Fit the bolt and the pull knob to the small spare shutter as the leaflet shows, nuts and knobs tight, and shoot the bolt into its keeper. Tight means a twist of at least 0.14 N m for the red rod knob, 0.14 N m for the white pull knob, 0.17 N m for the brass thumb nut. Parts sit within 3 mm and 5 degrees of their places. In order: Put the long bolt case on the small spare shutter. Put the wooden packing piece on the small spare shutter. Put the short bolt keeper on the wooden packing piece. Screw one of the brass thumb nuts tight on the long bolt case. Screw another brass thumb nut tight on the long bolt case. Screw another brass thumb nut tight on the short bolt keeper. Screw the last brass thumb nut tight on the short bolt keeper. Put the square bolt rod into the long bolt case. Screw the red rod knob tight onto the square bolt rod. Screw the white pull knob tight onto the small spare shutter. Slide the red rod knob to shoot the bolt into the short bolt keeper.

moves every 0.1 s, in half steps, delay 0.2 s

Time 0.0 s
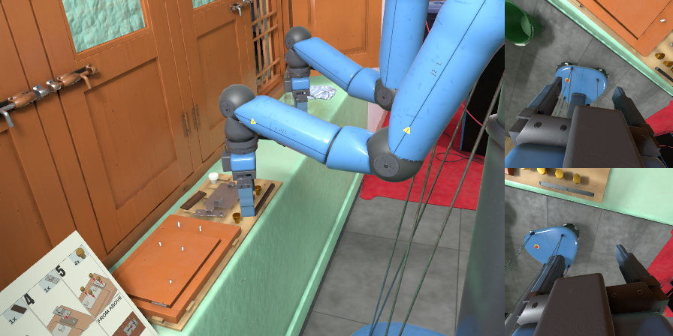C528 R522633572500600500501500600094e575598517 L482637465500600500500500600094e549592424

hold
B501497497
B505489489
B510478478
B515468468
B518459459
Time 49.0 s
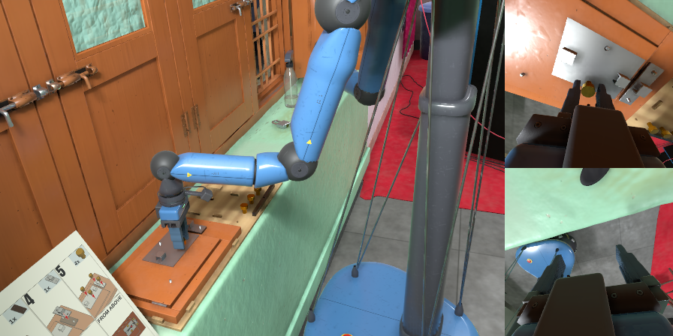C528 R555668684500600500547500588094e582630612 L433684494500600500492500600030e512629495

L500500500500382500500
L500500500500382500500
L500500500500384500500
L500500500500382500500
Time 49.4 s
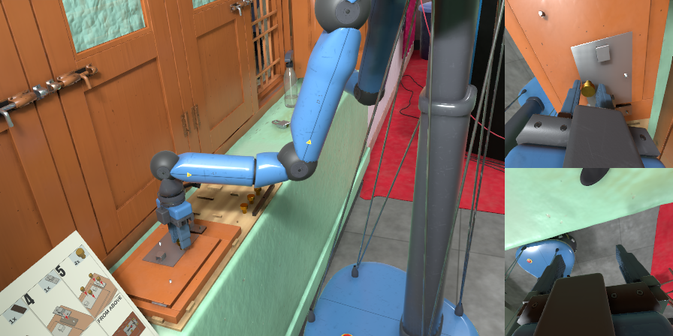C528 R555668684500600500547500588094e582630612 L432684494500600500417500556030e512629495

L500500500500390500469
L501500498500432500500
hold
L500498500
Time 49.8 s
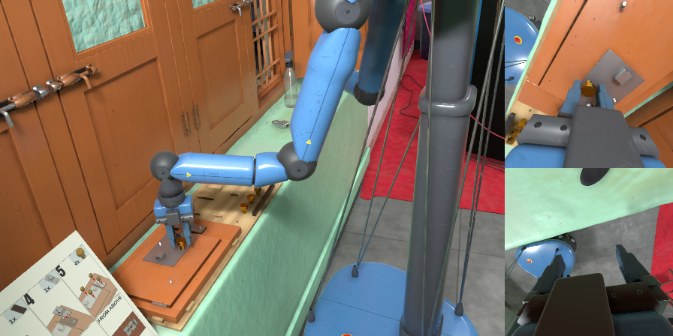C528 R555668684500600500547500588094e582630612 L432684494500600500403500478030e512629495

hold
hold
L500498500500508500500
L500500500500548500500
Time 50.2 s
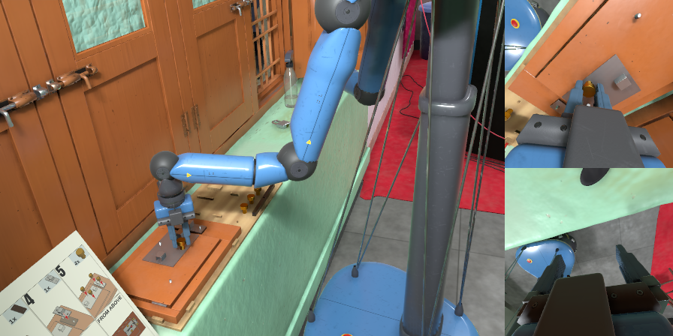C528 R555668684500600500547500588094e582630612 L432684494500600500403500474023e512629495

L500500500500594500500
L500500500502614501500
L500500500502618501500
L499498502500618500500
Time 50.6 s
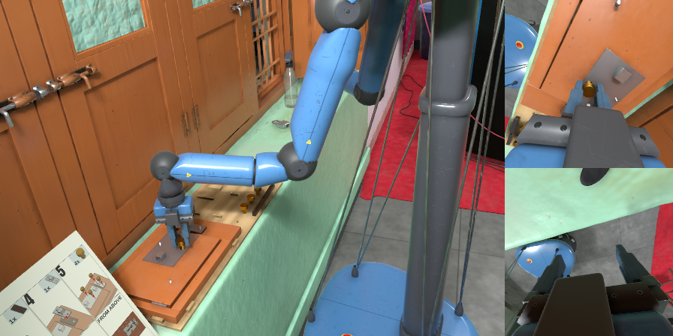C528 R555668684500600500547500588094e582630612 L432684494500600500402500521023e512629495

L499498502499618502500
L499498502502618501500
L500498500500618500500
L500498500500616500500
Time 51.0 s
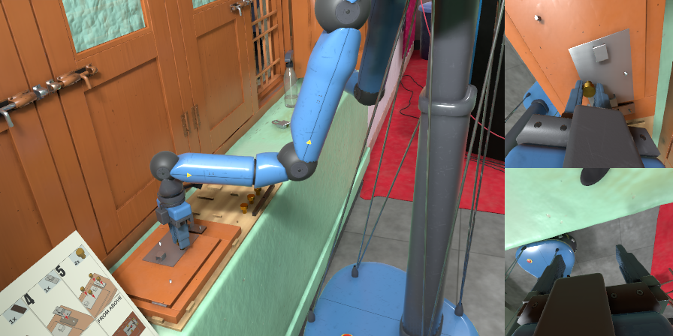C528 R555668684500600500547500588094e582630612 L433684494500600500456500590023e512629495

L500498500500616500500
L500498500500618500500
L500498500502618501500
L499498502502618501500
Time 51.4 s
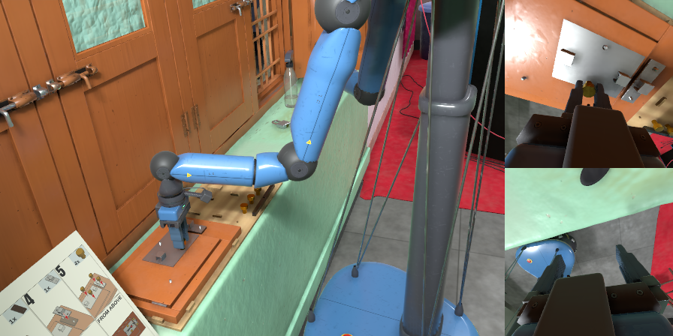C528 R555668684500600500547500588094e582630612 L433684494500600500542500591023e512629495

L499498502500618500500
L499498502500618500500
L500498500500618500500
L499498502500618500500
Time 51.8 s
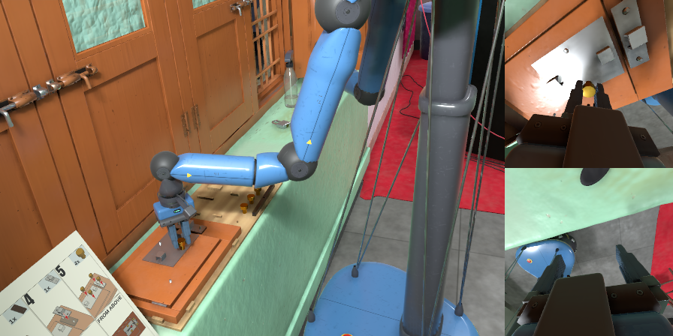C528 R555668684500600500547500588094e582630612 L433684494500600500597500524023e512629495

L499498502500616500500
L499498502500618500500
L499500502500610500500
L501500503500568500500
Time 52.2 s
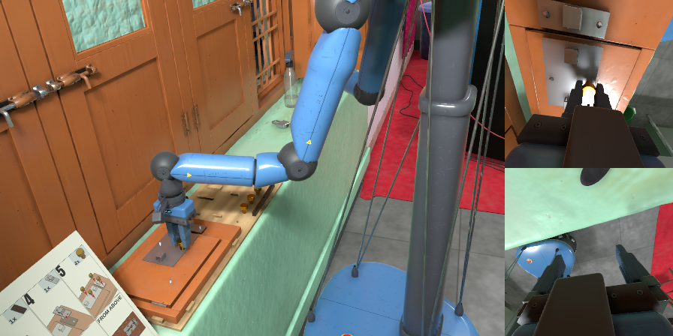C528 R555668684500600500547500588094e582630612 L432684494500600500579500439023e512629495

L501500503500524500500
hold
hold
L499500502500500500515
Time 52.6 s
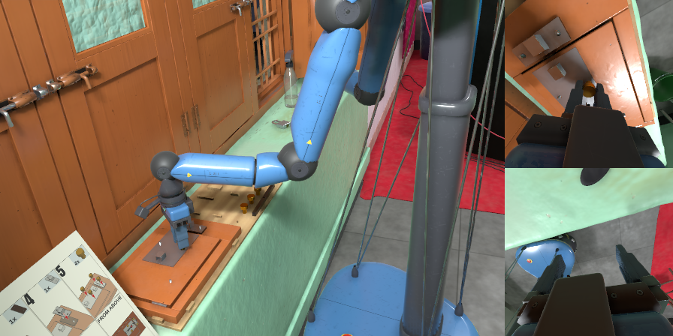C528 R555668684500600500547500588094e582630612 L432684494500600500547500412023e512629495

L499500502500500500507
hold
L502500501
hold
hold
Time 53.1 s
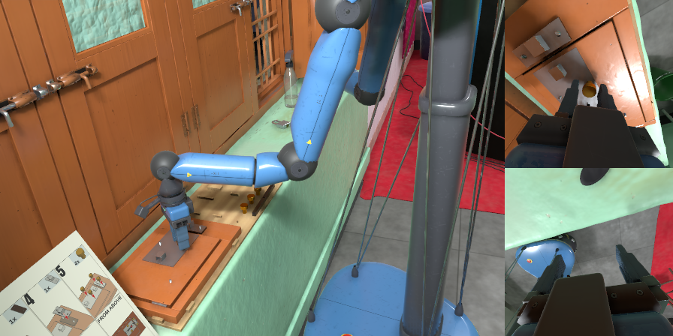C528 R555668684500600500547500588094e582630612 L432684494500600500547500412038e512629495

L501498498502490501500
L500500500502450501500
L500500500501406498500
L500500500501386498500
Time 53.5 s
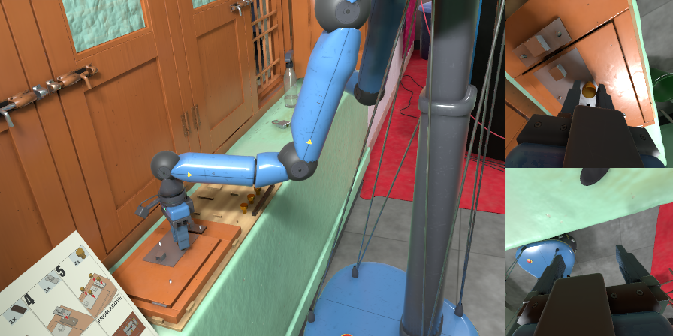C528 R555668684500600500547500588094e582630612 L433684494500600500554500416030e513629495

L500498500500382500500
L500500500500382500500
L500500500500382500500
L500500500500382500500
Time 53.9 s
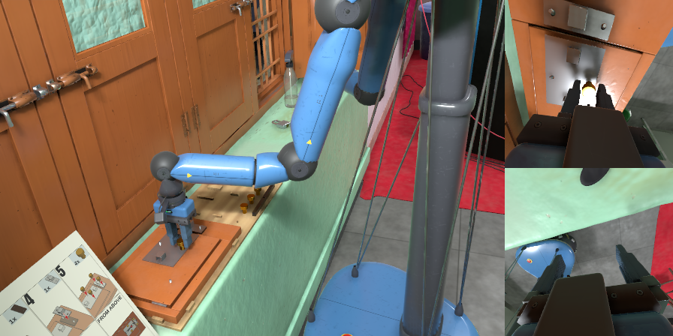C528 R555668684500600500547500588094e582630612 L432684494500600500599500486030e512629495

L500500500500384500500
L500500500501384498500
L502500501501382498500
L500498500500382500500
